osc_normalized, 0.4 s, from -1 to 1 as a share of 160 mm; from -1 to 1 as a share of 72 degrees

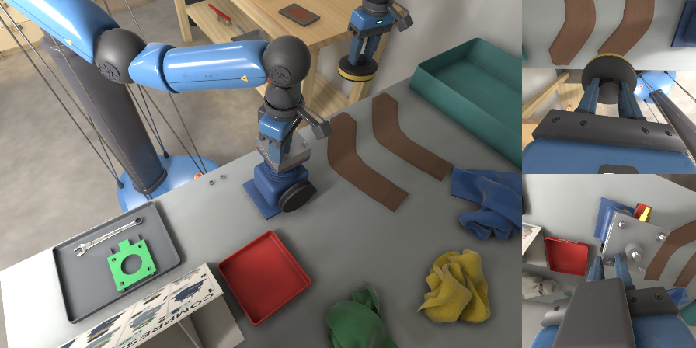R 652 -81 1082, 0 0 -100, 1 100 0, 23. L 688 298 1107, 0 0 -100, -60 -80 0, 36. Base. Camera 827 -452 1589, -29 49 -82, 86 51 0

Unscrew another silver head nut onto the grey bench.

[0.000, -0.005, 0.001, 0.000, 0.000, -0.673, 0.51, 0.000, 0.000, 0.000, 0.000, 0.000, 0.000, 1.00, 0.000, 0.000, 0.000]
